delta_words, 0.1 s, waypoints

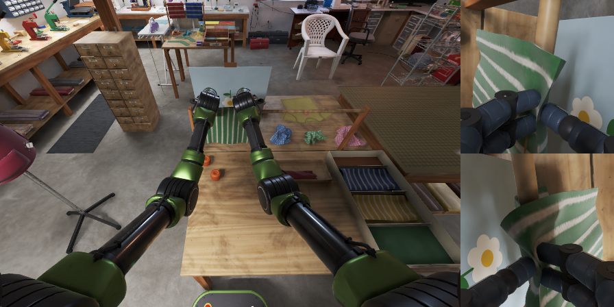R 62 529 767, 3 84 55, -4 55 -84, 0, tips 0 -10 144, 12 7 145, -12 8 145. L -93 528 765, -3 84 54, -5 -54 84, 0, tips 0 11 143, 12 -6 145, -12 -5 145. Base. Head 0 48. Camera 881, 0 75 67, 100 0 0

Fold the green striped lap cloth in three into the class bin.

R up 2 near 1 tipaway 0t500502500i500500500m500498499 L up 1 near 1t500498499i500502499m500501499 B500500500 E499500
